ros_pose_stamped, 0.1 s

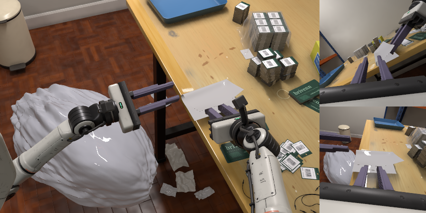R 686 -250 17, 66 57 -49, 65 -76 0, 28. L 669 -127 45, 73 -68 0, -63 -67 -39, 32. Camera 27 -380 775, 60 27 -75, 41 -91 0
right_pose: {position: {x: 0.6858, y: -0.2496, z: 0.0172}, orientation: {x: -0.810, y: -0.300, z: -0.473, w: 0.175}}
right_gripper: {position: 0.0280}
left_pose: {position: {x: 0.6691, y: -0.1266, z: 0.0454}, orientation: {x: 0.594, y: -0.385, z: 0.696, w: 0.121}}
left_gripper: {position: 0.0317}

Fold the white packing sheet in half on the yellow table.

right_pose: {position: {x: 0.6966, y: -0.2609, z: 0.0123}, orientation: {x: -0.812, y: -0.301, z: -0.469, w: 0.174}}
left_pose: {position: {x: 0.6522, y: -0.1056, z: 0.0494}, orientation: {x: 0.605, y: -0.364, z: 0.692, w: 0.150}}
left_gripper: {position: 0.0717}
